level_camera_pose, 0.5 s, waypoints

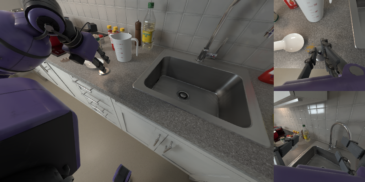R 342 -23 270, -7 19 98, 96 30 1, 128. L -173 258 402, 19 86 48, 93 0 -36, 19. Head 32 49. Camera 511, 0 75 66, 100 0 0
R586494318493519598596530501128 L457564350519586548593500464019 E500500

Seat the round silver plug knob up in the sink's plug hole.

L461557351519586548593500464015
